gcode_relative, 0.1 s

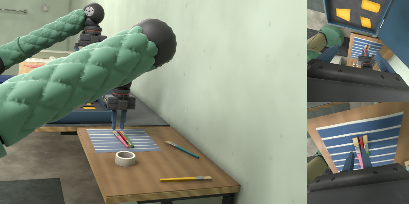R 668 367 43, 0 0 -100, 100 -3 0, 23. L 597 536 252, -2 -21 -98, 100 -9 0, 110. Camera 215 -846 476, 43 87 -24, 90 -41 11

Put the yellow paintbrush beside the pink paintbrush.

T1 G91 G1 X3.7 Y-6.1 Z2.3 A0.0 B0.1 C1.1 S22.9
